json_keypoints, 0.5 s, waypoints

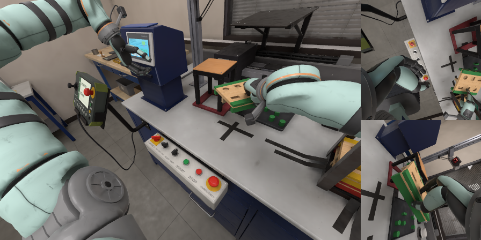R 574 200 216, 49 9 -87, 47 81 34, 13, tips 15 23 104, 13 60 105, 6 37 52. L 400 478 350, 43 -81 -41, 20 -36 91, 21, tips 13 -23 104, 21 -56 105, 6 -56 105. Base. Head 46 33. Camera 169 66 498, 46 60 -66, 70 -70 -15
{"right": {"points": [515.7, 190.0, 320.6, 566.2, 187.1, 210.6, 581.6, 213.7, 221.9], "thumb": [14.8, 23.2, 103.8], "index": [13.2, 59.8, 105.4], "middle": [5.6, 37.4, 52.5]}, "left": {"points": [349.0, 575.5, 398.9, 404.1, 471.2, 368.8, 396.0, 485.7, 331.5], "thumb": [12.6, -22.7, 104.2], "index": [20.5, -56.0, 105.0], "middle": [5.9, -56.0, 105.3]}, "base": [0.0, 0.0, 0.000], "head": [0.796, 0.569]}

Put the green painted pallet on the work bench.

{"right": {"points": [512.5, 187.5, 186.6, 566.1, 190.1, 78.8, 575.5, 206.3, 85.7], "thumb": [18.1, 55.6, 88.5], "index": [18.0, 25.2, 89.7], "middle": [5.5, 37.5, 52.4]}, "left": {"points": [348.7, 575.7, 399.0, 403.8, 471.4, 368.9, 395.8, 485.8, 331.7], "thumb": [12.7, -23.1, 104.3], "middle": [5.9, -55.9, 105.2]}, "base": [0.0, 0.1, 0.000], "head": [0.793, 0.569]}
